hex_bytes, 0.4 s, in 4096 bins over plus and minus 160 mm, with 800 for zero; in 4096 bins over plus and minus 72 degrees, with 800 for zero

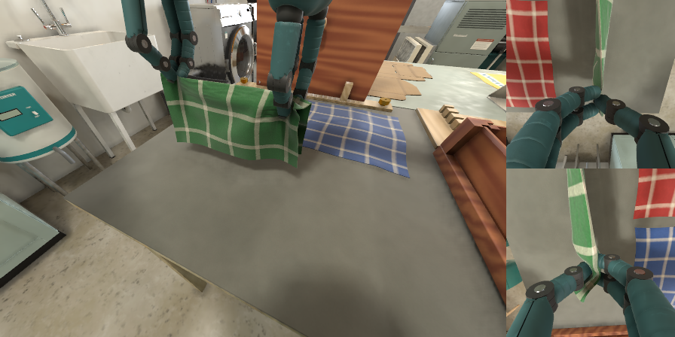R 43 96 216, 0 100 0, 44 0 90, 0, tips 0 -6 146, 12 6 148, -12 5 147. L -120 78 297, 0 100 0, -44 0 -90, 0, tips 0 13 143, 12 3 145, -12 3 144. Base. Head 25 45. Camera 232, 0 71 71, 100 0 0

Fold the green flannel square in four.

5989237FE7FA7F67EFFFF800800800800800800800800800A737177F78058077EBFFF800800800800800800800800800800800800800800
